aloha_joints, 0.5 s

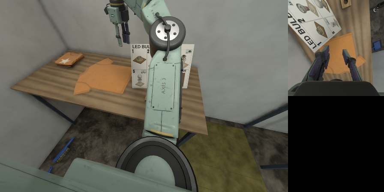R joints 2 120 -88 49 -67 111 -19, 769 266 312, 0 0 -100, -94 33 0, 40. Torso joints 618. Base. Camera 230 18 542, 61 14 -78, 23 -97 0
[0.032, 2.100, -1.542, 0.851, -1.172, 1.930, -0.334, 0.33, 0.618, 0.000, 0.000, 0.000]

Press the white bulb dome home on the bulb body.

[0.032, 2.100, -1.542, 0.852, -1.172, 1.930, -0.333, 0.33, 0.618, 0.012, -0.058, 0.060]
